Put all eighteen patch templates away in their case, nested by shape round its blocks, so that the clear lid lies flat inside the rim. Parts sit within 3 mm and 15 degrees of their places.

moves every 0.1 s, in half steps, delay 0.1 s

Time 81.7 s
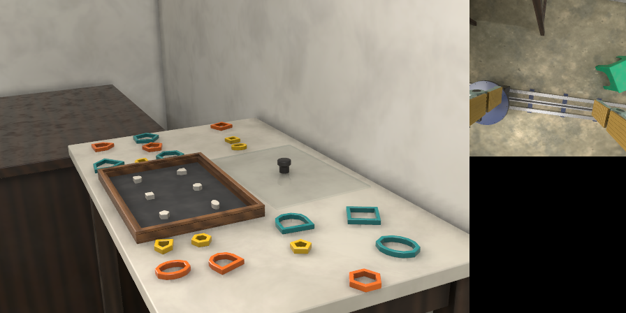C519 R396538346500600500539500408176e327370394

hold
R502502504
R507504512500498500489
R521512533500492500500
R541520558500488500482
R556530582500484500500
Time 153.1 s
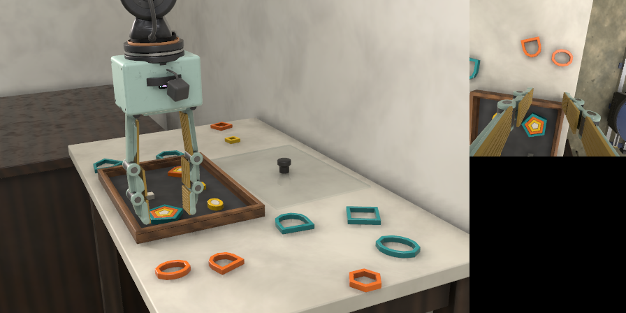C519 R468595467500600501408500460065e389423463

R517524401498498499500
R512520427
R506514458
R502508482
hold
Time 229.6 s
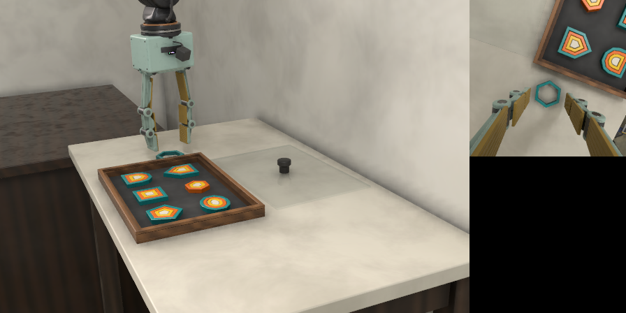C519 R457601581500600500420500440076e376446531

hold
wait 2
R500508500
R499516502
R499524502
R500526500
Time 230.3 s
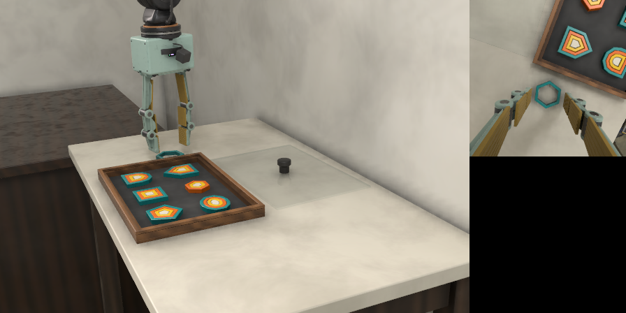C519 R457602581500600500420500440071e376447531

R500522500
R500516500
R500508500
hold
R500502500
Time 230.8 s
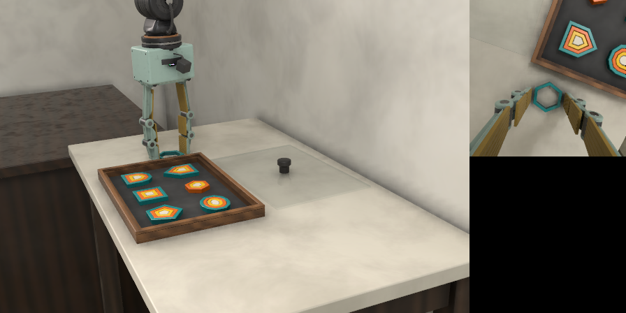C519 R457607581500600500420500440071e377451531

R500500500500500500476
hold
hold
hold
hold
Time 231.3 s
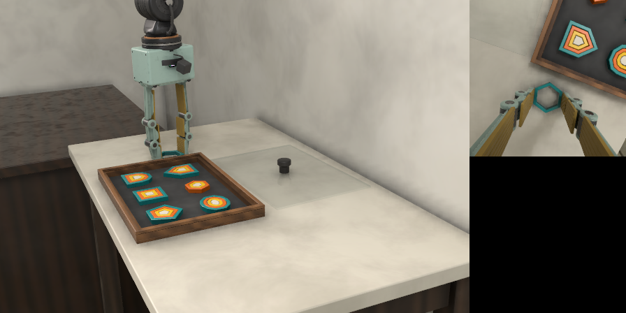C519 R457608581500600500420500440058e377451531

hold
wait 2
R500484500
R501468498
R503450492500502500500
R506448480
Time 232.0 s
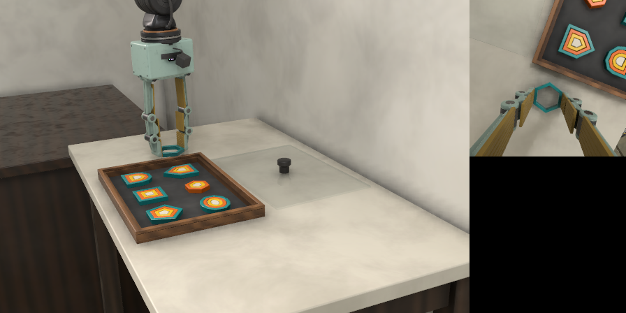C519 R457603580501600500420500441057e377448531

R518456452499506502500
R530470422501510503500
R541490395501514503500
R546498384501516503500
R547500378499516502500
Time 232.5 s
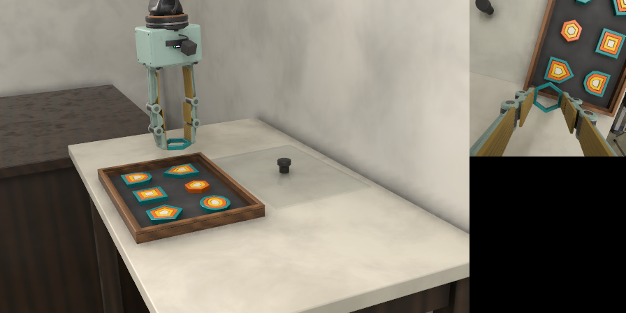C519 R463595565500600500416500446057e379439520

R545504377497514501500
R543510384497514498500
R539518397497514498500
R528524425497510498500
R517524456498506499500
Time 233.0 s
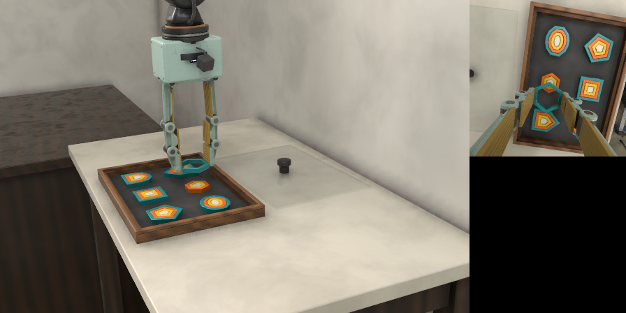C519 R474597533499600501409500459057e387439501

R507520483
R503514495
R500506500
hold
hold
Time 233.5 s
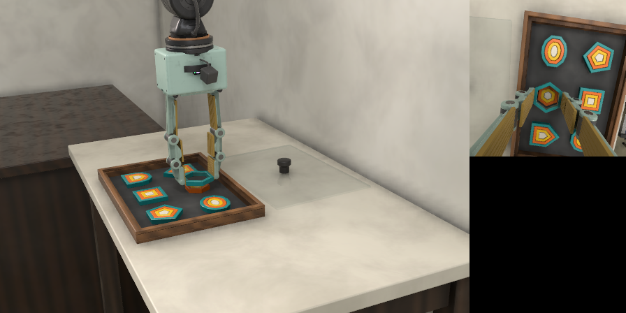C519 R476601527500600500408500461057e390442498

R499502502
R499506502
R500510500
R500512500
R500512500
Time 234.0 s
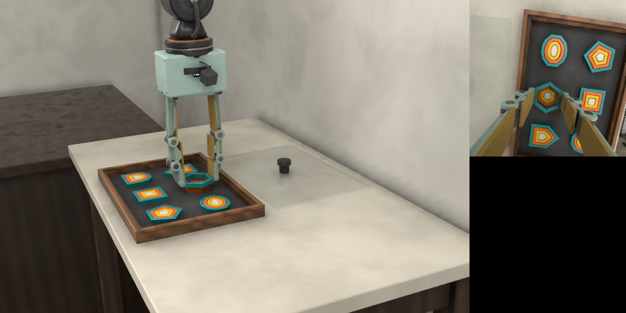C519 R476602527500600500408500461057e390443498

R500512500
R500512500
R500510500
R500506500
R500504500
